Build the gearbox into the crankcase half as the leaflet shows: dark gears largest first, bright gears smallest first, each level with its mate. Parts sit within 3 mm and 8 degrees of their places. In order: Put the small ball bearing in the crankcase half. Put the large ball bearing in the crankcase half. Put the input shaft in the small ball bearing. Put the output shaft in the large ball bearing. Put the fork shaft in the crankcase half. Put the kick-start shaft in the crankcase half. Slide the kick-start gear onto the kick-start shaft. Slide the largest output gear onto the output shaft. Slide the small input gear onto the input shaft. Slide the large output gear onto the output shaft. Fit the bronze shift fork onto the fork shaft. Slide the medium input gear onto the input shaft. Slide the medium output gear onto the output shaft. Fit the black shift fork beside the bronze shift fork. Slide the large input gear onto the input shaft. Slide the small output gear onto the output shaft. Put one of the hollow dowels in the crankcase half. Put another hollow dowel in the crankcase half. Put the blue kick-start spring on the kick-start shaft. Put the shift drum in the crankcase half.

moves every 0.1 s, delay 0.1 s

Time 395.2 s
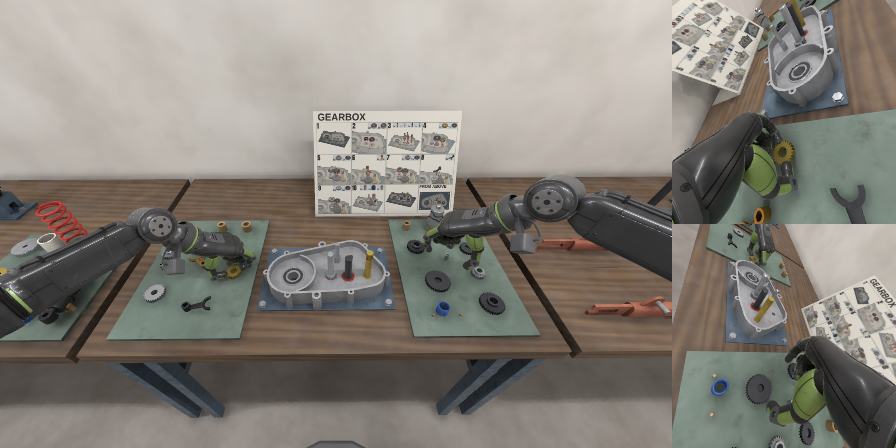C543 R559614345500600500417500556044t515506620i515587621m506544574r490540566l479539559e624564272 L436637351497600498414497449017t517475606i517432607m506455564r490458558l478459552e381579276 E500543

L500490499
L500490499
L500494499
hold
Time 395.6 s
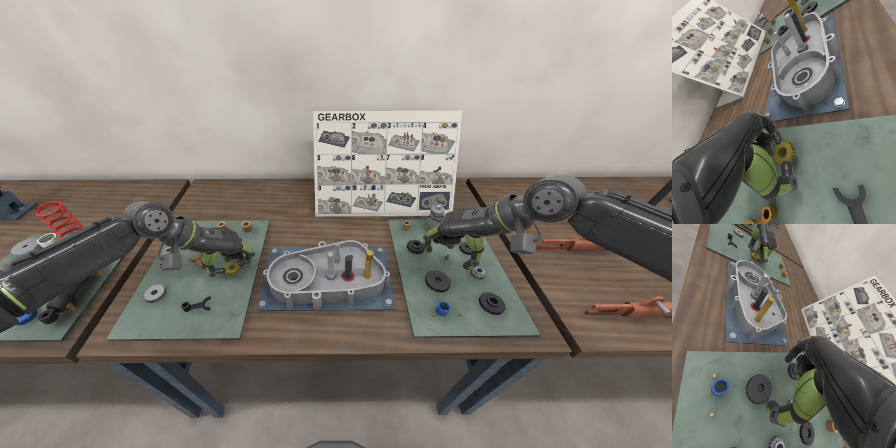C543 R559614345500600500417500556044t515506620i515587621m506544574r490540566l479539559e624564272 L436634350497600498414497449017t517475606i517432607m506455564r490458558l478459552e380577275 E500543

hold
hold
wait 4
L502491500
L503482500
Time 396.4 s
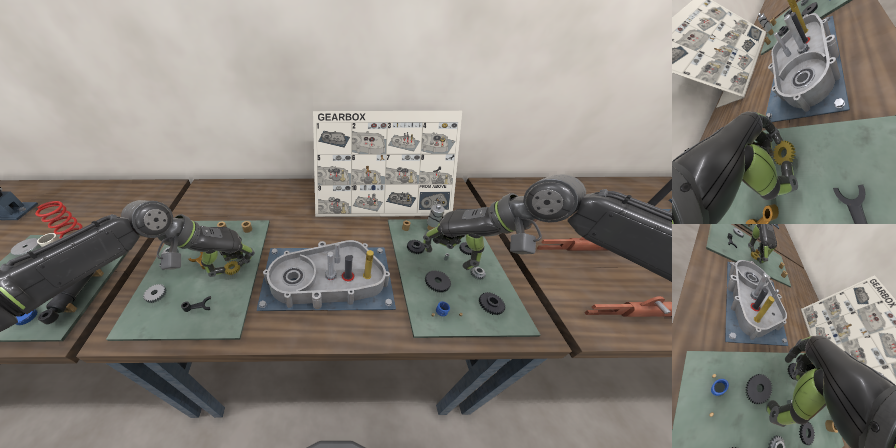C543 R559614345500600500417500556044t515506620i515587621m506544574r490540566l479539559e624564272 L436633350497600498414497449017t517475606i517432607m506455564r490458558l478459552e380577275 E500543

L504473500
L504468500
L506466499
L510468498500499501500
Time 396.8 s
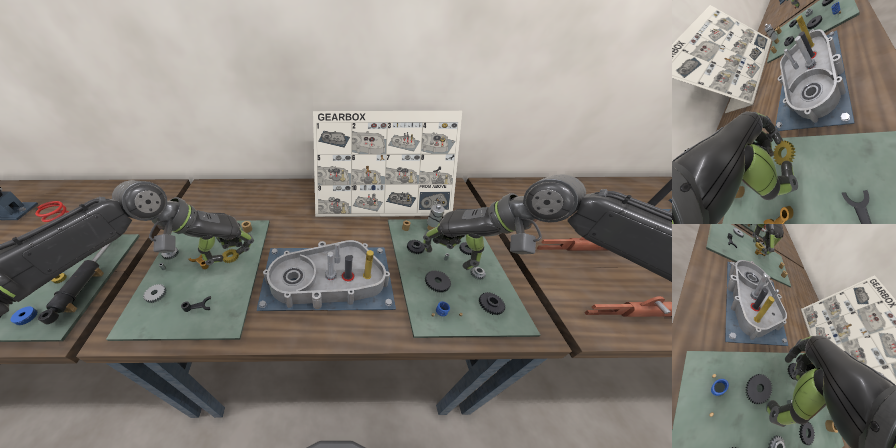C543 R559614345500600500417500556044t515506620i515587621m506544574r490540566l479539559e624564272 L438621351497600498414497449017t517475606i517432607m506455564r490458558l478459552e380574276 E500543

L518474498500497501500
L526480497500496500500
L530485497500495500500
L532487497500494500500e510495514
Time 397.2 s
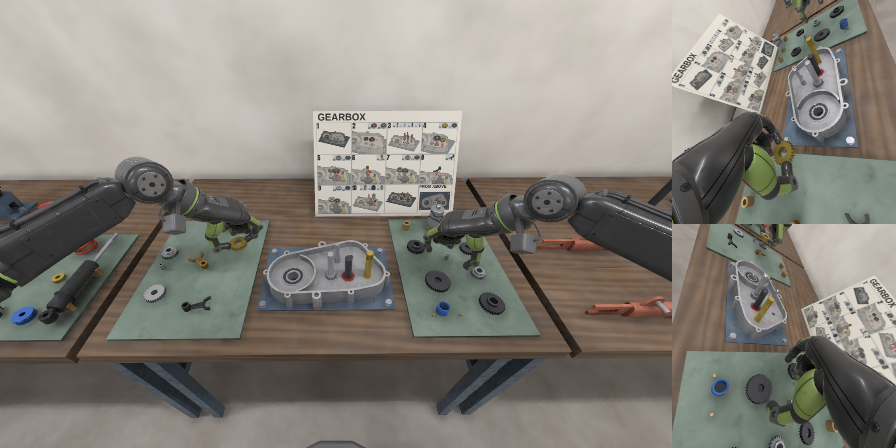C543 R559614345500600500417500556044t515506620i515587621m506544574r490540566l479539559e624564272 L447611350497600498417496445017t517475606i517432607m506455564r490458558l478459552e381571280 E500543

L532488497500494499500
L532488496500494499500
L534488495500495500500
L536488495500495500500
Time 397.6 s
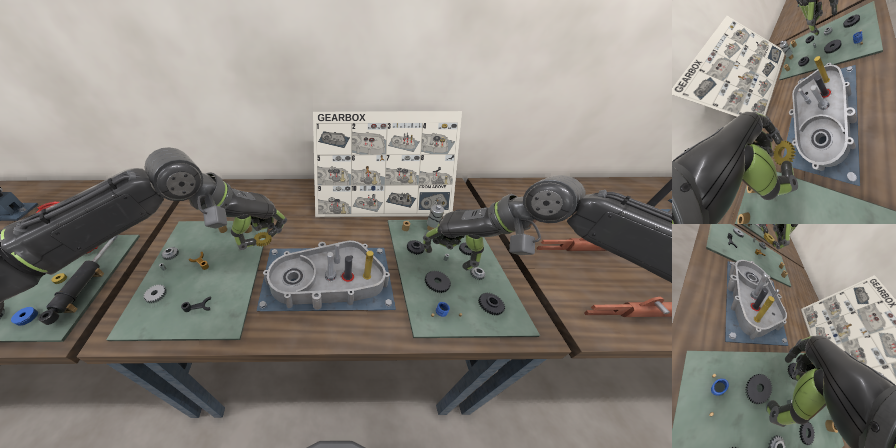C543 R559614345500600500417500556044t515506620i515587621m506544574r490540566l479539559e624564272 L461606349498600498422497437017t517475606i517432607m506455564r490458558l478459552e386570286 E500543

L537492496500494500500
L537497497500494500500
L537498497501495500500e524498519
L537499496501495500500
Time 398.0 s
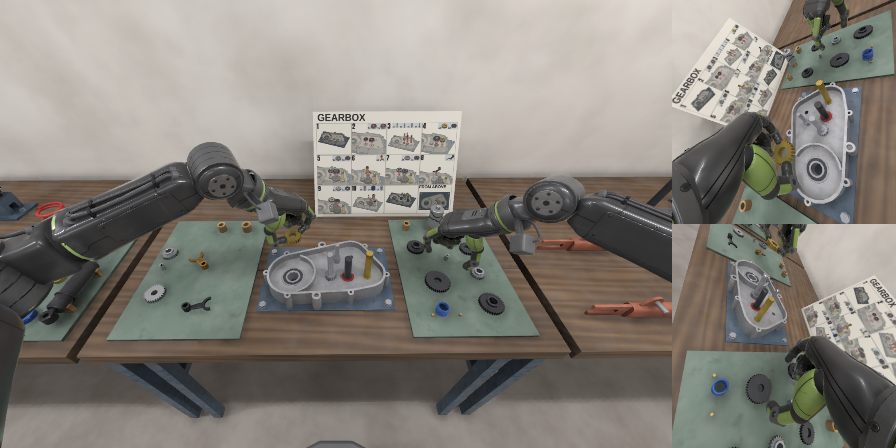C543 R559614345500600500417500556044t515506620i515587621m506544574r490540566l479539559e624564272 L478604348497600497428496431017t517475606i517432607m506455564r490458558l478459552e395570295 E500543

L537499496500494500500
L535499497500494500500
L535498497501494500500t499497500i501505499
L536499496500494499500
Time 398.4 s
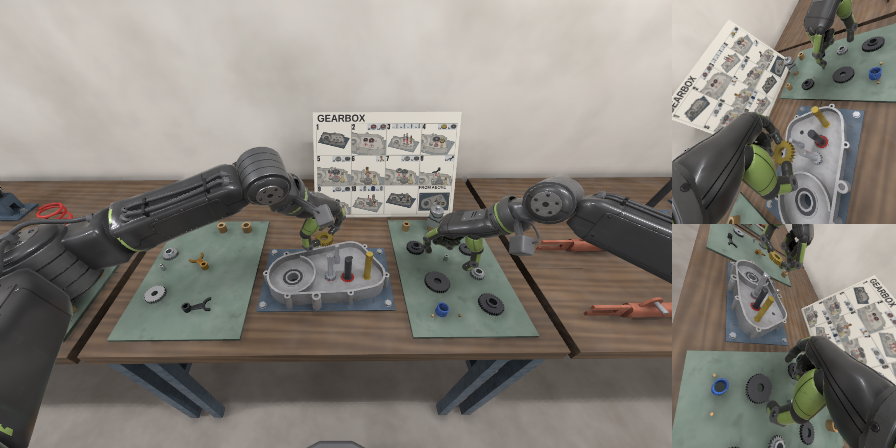C543 R559615345500600500417500556044t515506620i515587621m506544574r490540566l479539559e623564272 L494605347497600497434496425017t517475606i517432607m506455564r490458558l478459552e407570303 E500543

L535499496500495499500
L534500496500495500500e532496512
L530502497501494500500
L526505498501495500500
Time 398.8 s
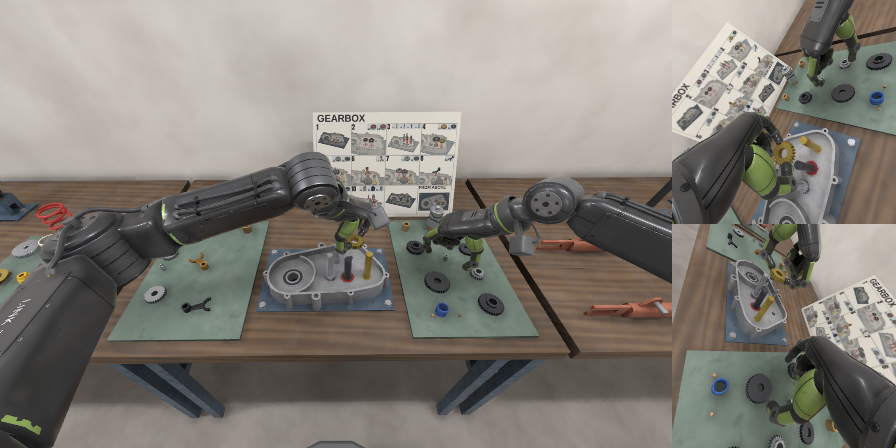C543 R559615345500600500417500556044t515506620i515587621m506544574r490540566l479539559e623564272 L510605346498600497441496420017t516475607i517432608m506455564r490458558l478459552e421570308 E500543

L517509498500497500500
L508511498
L502511499
L500508499
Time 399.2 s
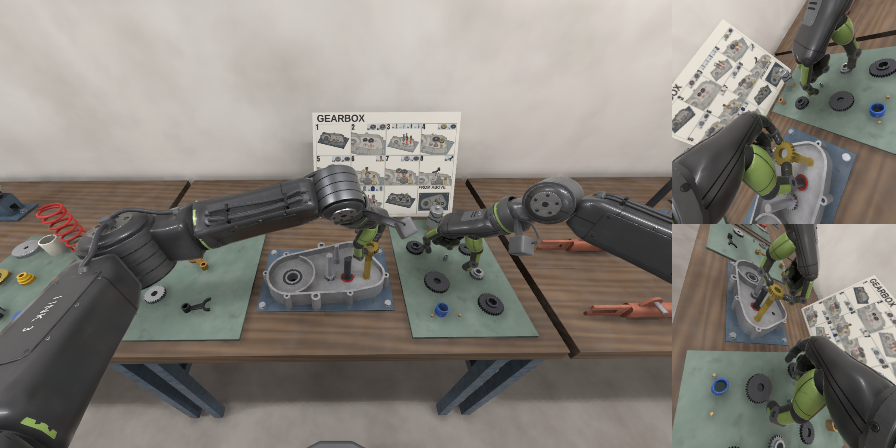C543 R558615345500600500417500556044t515506620i515587621m506544574r490540566l479539559e623564272 L516610345498600497444496417017t516475607i517432608m506455564r490458558l478459552e429571310 E500543

L499503499
L499500499
hold
hold
hold
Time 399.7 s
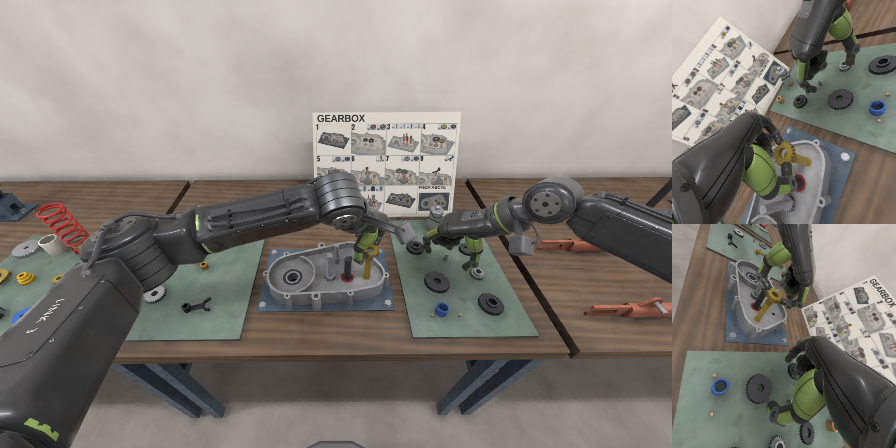C543 R558615345500600500417500556044t515506620i515587621m506544574r490540566l479539559e623564272 L516612345498600497444496417017t516475607i517432608m506455564r490458558l478459552e429573310 E500543

hold
hold
L498498499
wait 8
L499501499
L498503500
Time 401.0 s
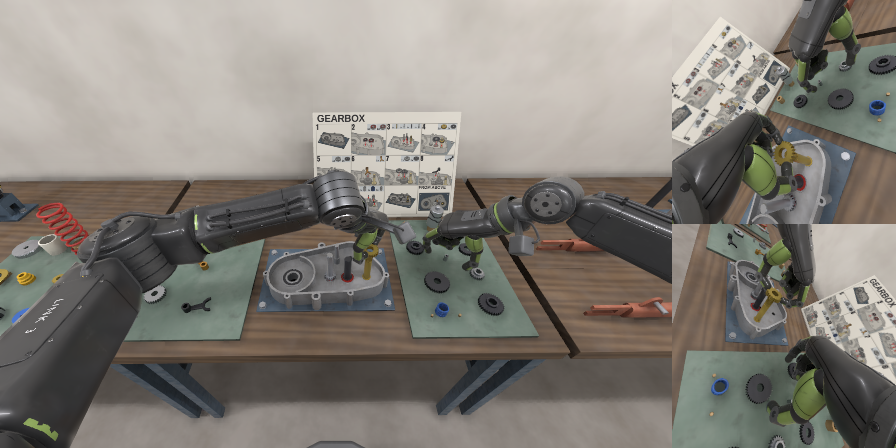C543 R559615345500600500417500556044t515506620i515587621m506544574r490540566l479539559e623564272 L516611345498600497444496417017t516475607i517432608m506455564r490458558l478459552e429573310 E500543

L498503499
L498502498
L498502498
L499502499
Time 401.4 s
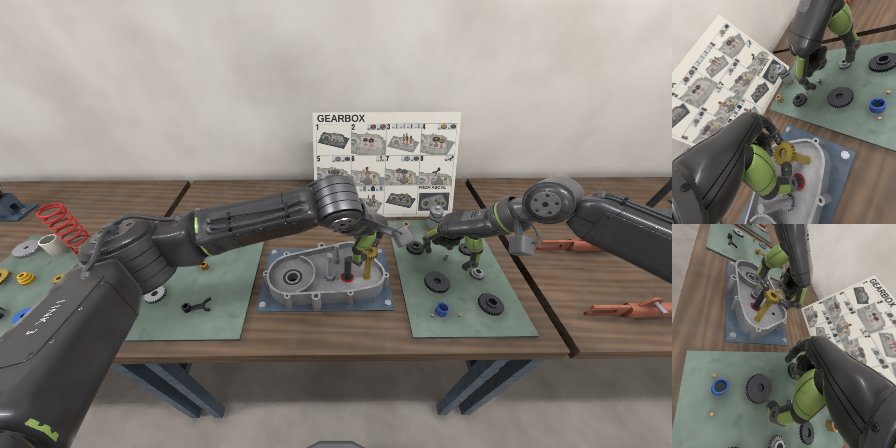C543 R559615345500600500417500556044t515506620i515587621m506544574r490540566l479539559e623564272 L516613345498600497444496417017t516475607i517432608m506455564r490458558l478459552e428574310 E500543

L499502499
L500502500
hold
L499499499
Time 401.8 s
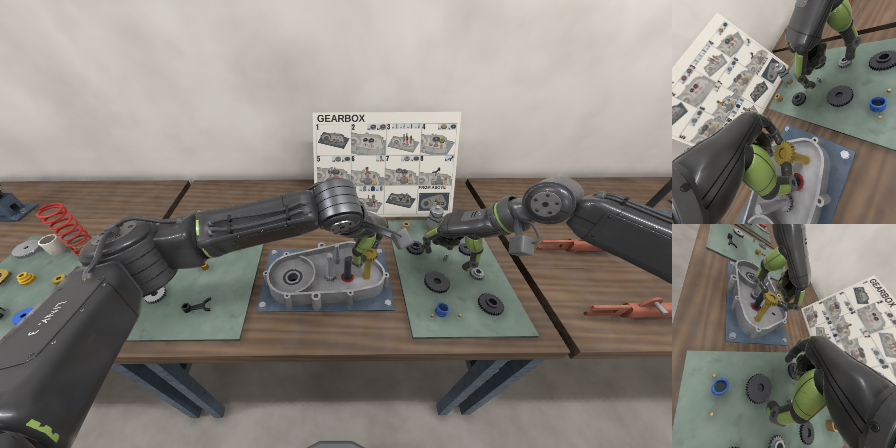C543 R558615345500600500417500556044t515506620i515587621m506544574r490540566l479539559e623564272 L516614346498600497444496417017t516475607i517432608m506455564r490458558l478459552e428574309 E500543

hold
hold
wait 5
L499501499
L499503499t501496498i500504498
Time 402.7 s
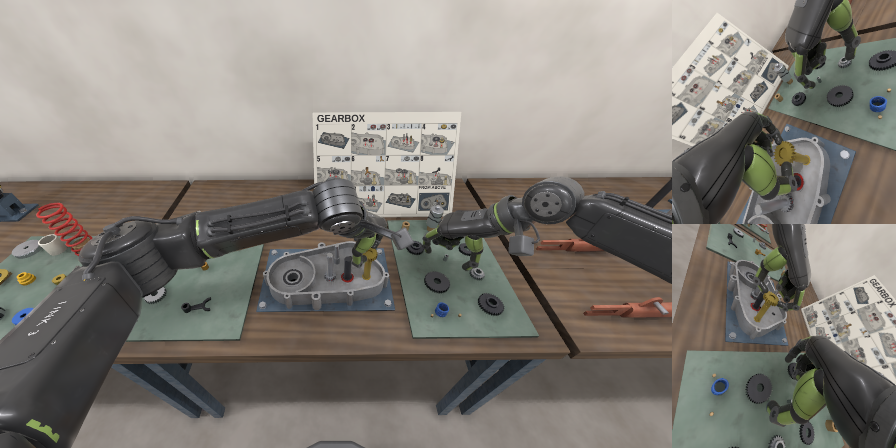C543 R558615345500600500417500556044t515506620i515587621m506544574r490540566l479539559e623564272 L516614345498600497444496417017t516475607i517432608m506455564r490458558l478459552e428574309 E500543

L499505499
L499505499
L499505499
L498505499
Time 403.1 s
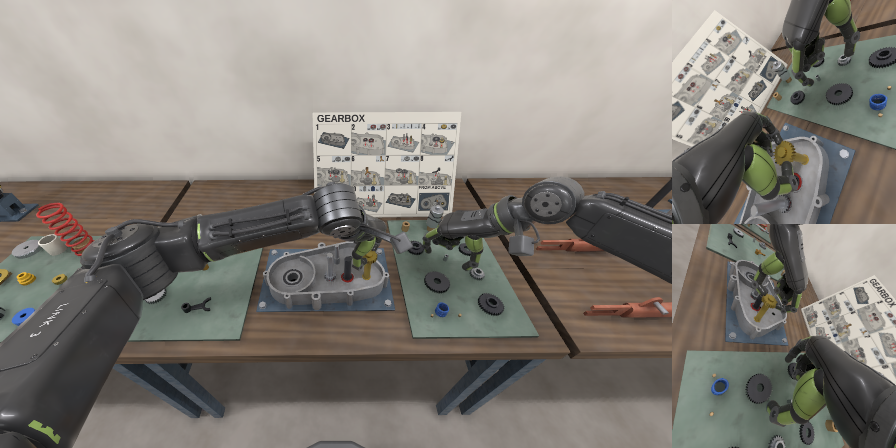C543 R558615345500600500417500556044t515506620i515587621m506544574r490540566l479539559e623564272 L516617345498600497444496417016t517475606i517432607m506455564r490458558l478459552e428576309 E500543

L499503499
L500501499t500497500i501503499
Lt500499500i500501500
Lt500501500i500499500
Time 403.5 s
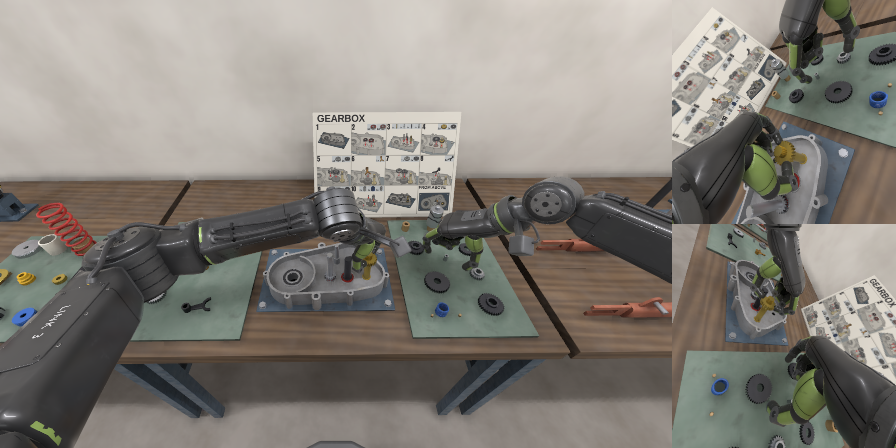C543 R559615345500600500417500556044t515506620i515587621m506544574r490540566l479539559e623564272 L516619345498600497444496417017t517475607i517432607m506455564r490458558l478459552e428577309 E500543

Lt500503500i500497500
Lt499506501i499495500
Lt499508500i499492500m500501504r500500503l500502502
Lm500501507r500501504l500501504
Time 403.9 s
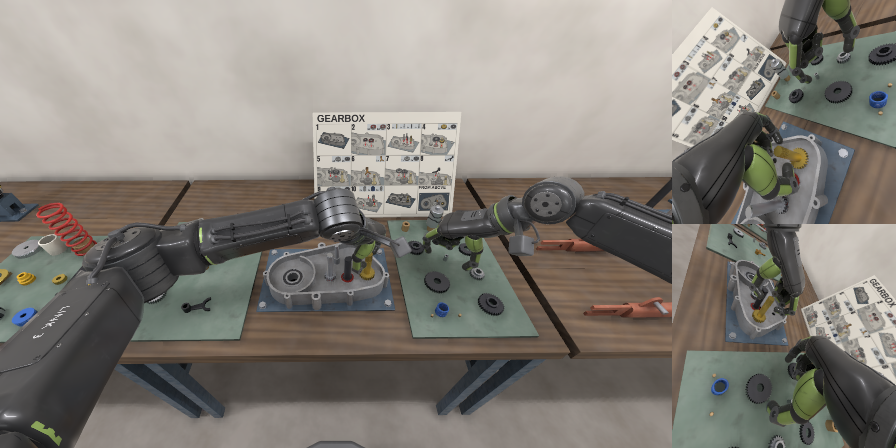C543 R559615345500600500417500556044t515506620i515587621m506544574r490540566l479539559e623564272 L516619345498600497444496417022t517478607i517429608m506455564r490458558l478459552e428577309 E500543

Lm500501507
Lm500500505l500500503
Lm500500503r500500502
Lm500500503l500500502
